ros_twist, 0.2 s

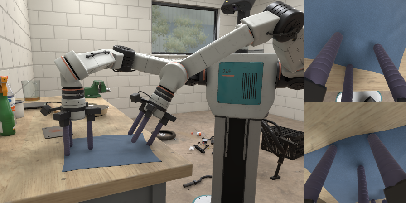R 718 -461 14, 1 0 -100, -42 -91 0, 70. L 605 -300 25, 30 -42 -86, -46 -85 26, 70. Camera 1254 7 276, -92 -36 -17, -37 93 0

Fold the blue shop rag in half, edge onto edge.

right_twist: {linear: {x: 0.000, y: 0.000, z: -0.008}, angular: {x: 0.00, y: 0.00, z: 0.00}}
right_gripper: {position: 0.070}
left_twist: {linear: {x: 0.004, y: -0.003, z: -0.012}, angular: {x: 0.00, y: 0.00, z: 0.00}}
left_gripper: {position: 0.070}
